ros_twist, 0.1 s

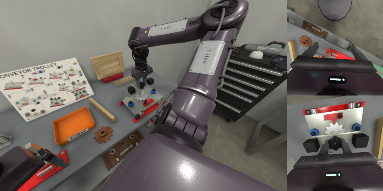R 340 -523 163, 0 0 -100, 42 91 -1, 40. L 319 28 223, 0 0 -100, 0 100 0, 110. Camera 91 -77 537, 34 -65 -68, -89 -46 0

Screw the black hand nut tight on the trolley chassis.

right_twist: {linear: {x: -0.008, y: -0.004, z: -0.009}, angular: {x: 0.04, y: -0.07, z: -0.35}}
right_gripper: {position: 0.030}
left_twist: {linear: {x: 0.000, y: 0.000, z: 0.000}, angular: {x: 0.00, y: 0.00, z: 0.00}}
left_gripper: {position: 0.110}
